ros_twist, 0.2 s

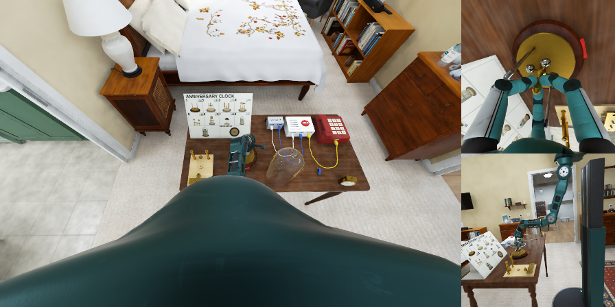R 547 -110 105, 22 1 -97, -63 76 -13, 8, tips 0 -11 151, 10 6 151, -12 7 151. Base. Head -3 62. Camera 93 -3 920, 46 -2 -89, -5 -100 0

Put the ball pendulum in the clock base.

twist: {linear: {x: 0.003, y: -0.004, z: 0.021}, angular: {x: 0.00, y: 0.02, z: 0.00}}
gripper: {position: 0.004}
thumb: {thumb_x: 0.000, thumb_y: 0.000, thumb_z: 0.000}
index: {index_x: 0.001, index_y: 0.005, index_z: 0.004}
middle: {middle_x: 0.000, middle_y: 0.000, middle_z: 0.000}
cmd_vel: {linear: {x: 0.000, y: 0.000}, angular: {z: 0.00}}
head: {pan: 0.00, tilt: 0.00}
